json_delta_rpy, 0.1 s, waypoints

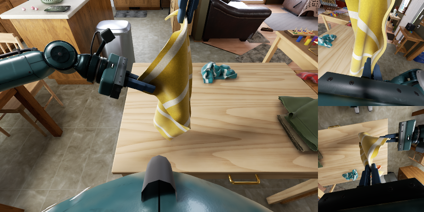R 455 -53 1311, 19 8 -98, -8 99 6, 6. L 421 24 1148, 3 -90 -43, -100 -3 -1, 3. Base. Head 0 48. Camera 108 0 1418, 67 0 -74, 0 -100 0

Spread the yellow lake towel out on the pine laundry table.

{"right": {"position": {"x": 11.8, "y": -3.8, "z": -6.2}, "rotation": {"roll": -1.5, "pitch": 5.5, "yaw": -14.5}, "grip": 0.06}, "left": {"position": {"x": 14.6, "y": 20.9, "z": 12.9}, "rotation": {"roll": 7.7, "pitch": 0.5, "yaw": -1.0}, "grip": 0.00}, "base": {"forward": -0.4, "left": 0.0, "turn_left": 0.0}, "head": {"pan": 0.8, "tilt": -0.5}}
